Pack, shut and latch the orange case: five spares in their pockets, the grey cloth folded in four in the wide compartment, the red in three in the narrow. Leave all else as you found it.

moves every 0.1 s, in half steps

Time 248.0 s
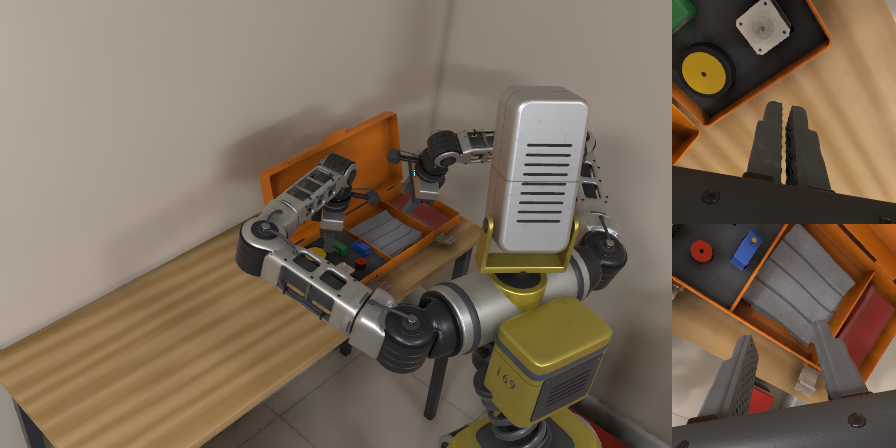C538 R554751603475590537491460591042e638706596 L509766572496600506497506400005e479711506

R476454544518472499504 L456500452495482497500
R471452547518472499500 L456500450495482497500
R467454549516474500503 L456502450495482497500e476500445
R465458550516474500500 L456502450495482497500
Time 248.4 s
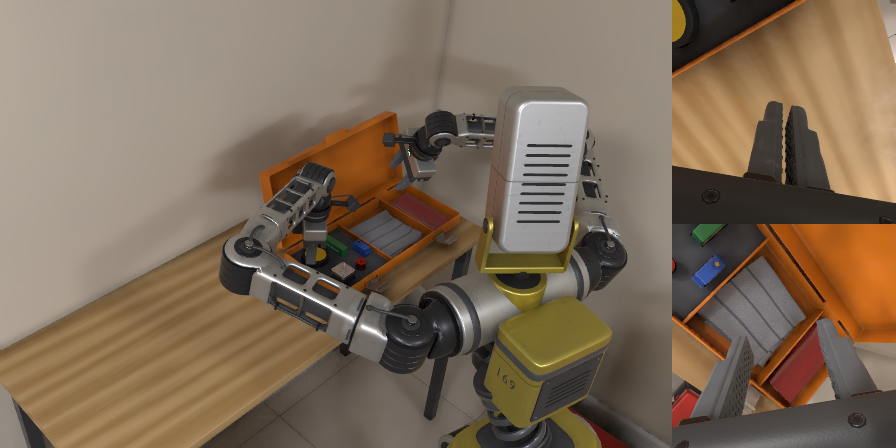C538 R547741614468585542472449582049e637704595 L500767561498600503511503401005e473712495

R463462548516474500504 L460498451497484496495
R462470546516478500500e481492497 L465498457497486496500
R462480544514480500500 L468500464496486499500
R458488545512482500500 L476500473496490499500
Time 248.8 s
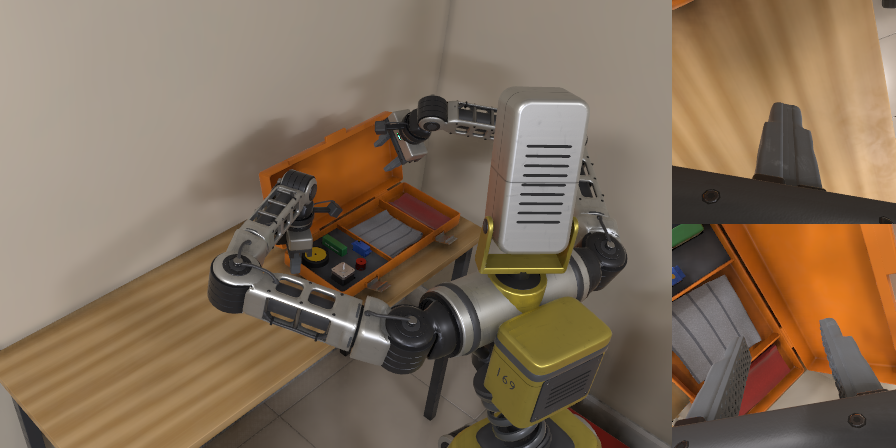C538 R540736622462581545460442571053e632703594 L493766553500600501521501402000e470713485

R456492545510484500500 L483500480498494498500
R452494544510484500500 L492500487500496500500
R450496546510486500503
R451496548508486501500
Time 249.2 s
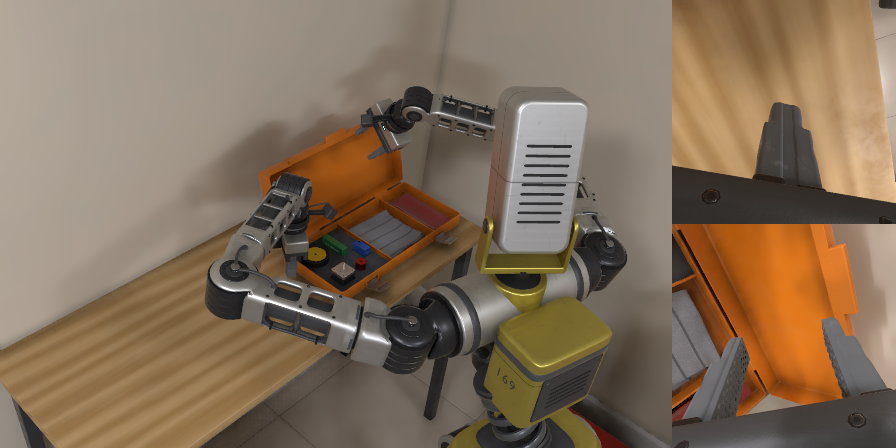C538 R530734633457578546452437561056e623705594 L491766550500600500524500403000e469714481

R451498548508486501495
R454498543508488501500
R459498537506492501500
R468498529504494501500
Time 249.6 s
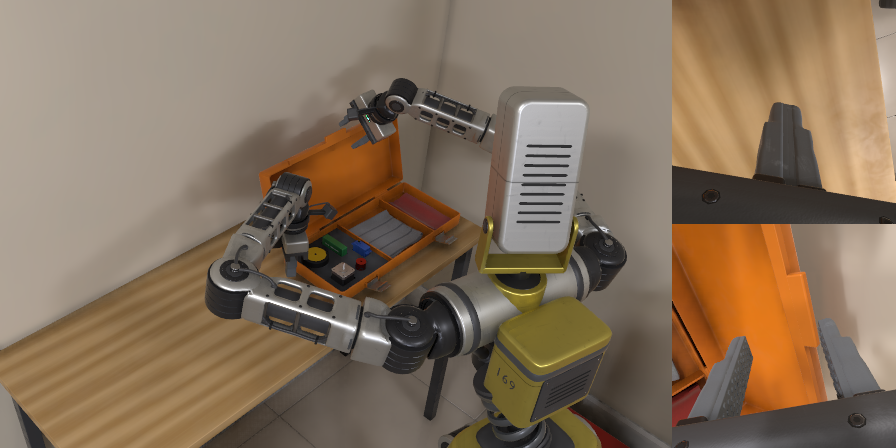C538 R519734643452575545447434553051e612707591 L491766550500600500524500403000e469714481

R477498520504496501500
R487500510
hold
R500500500
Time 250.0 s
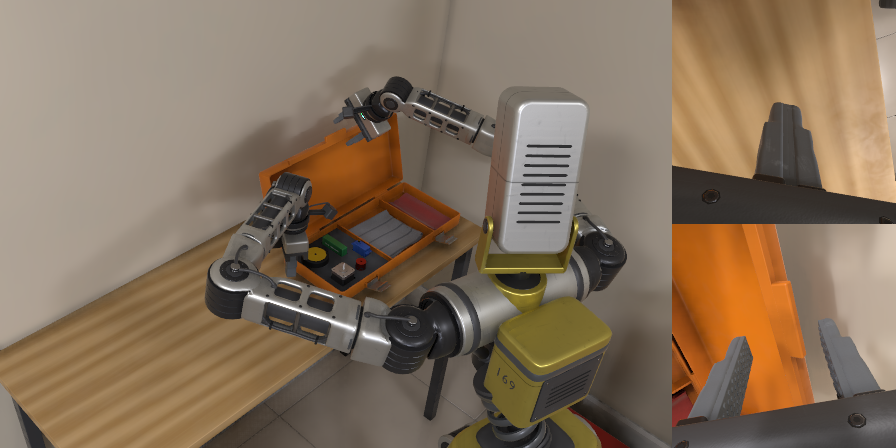C538 R517733645451574546446433551051e608708590 L491766550500600500524500403000e469714481

hold
R500500500500500500503
R496504503
R493512507500500500493
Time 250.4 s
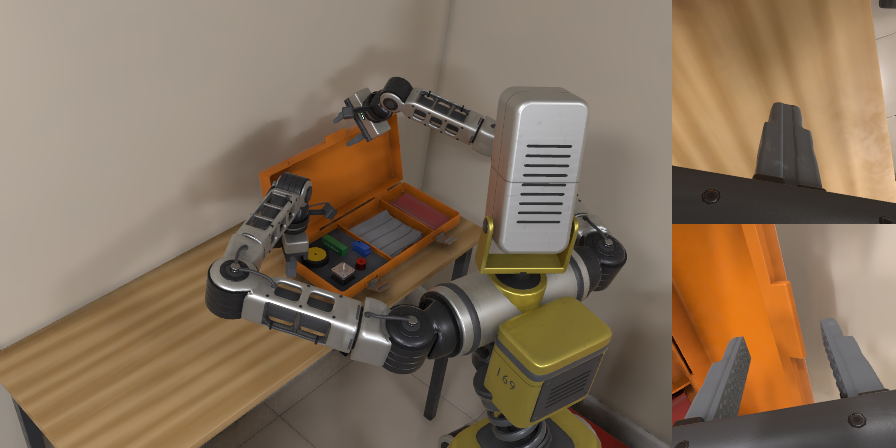C538 R517734645451574546446433551054e607708590 L491766550500600500524500403000e469714481

R489518510
R488520512
R488520514
R488520514
